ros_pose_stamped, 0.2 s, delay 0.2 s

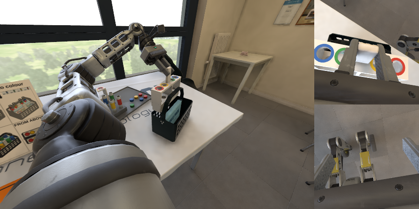R 351 -198 1047, 0 0 -100, 0 -100 0, 110. L 362 420 1045, 32 -71 -62, -91 -41 0, 28. Base. Head 58 36. Camera 87 74 1192, 43 69 -59, 85 -53 0
right_pose: {position: {x: 0.3510, y: -0.1982, z: 1.0470}, orientation: {x: 1.000, y: 0.000, z: 0.000, w: 0.000}}
right_gripper: {position: 0.1100}
left_pose: {position: {x: 0.3617, y: 0.4202, z: 1.0453}, orientation: {x: 0.757, y: -0.487, z: 0.366, w: 0.237}}
left_gripper: {position: 0.0277}
base: {forward: 0.0000, left: 0.0000, turn_left: 0.000}
head: {pan: 1.012, tilt: 0.627}

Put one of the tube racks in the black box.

right_pose: {position: {x: 0.3509, y: -0.1982, z: 1.0470}, orientation: {x: 1.000, y: 0.000, z: 0.000, w: 0.000}}
left_pose: {position: {x: 0.3648, y: 0.4180, z: 1.0250}, orientation: {x: 0.757, y: -0.484, z: 0.372, w: 0.235}}
left_gripper: {position: 0.0175}
head: {pan: 1.010, tilt: 0.627}
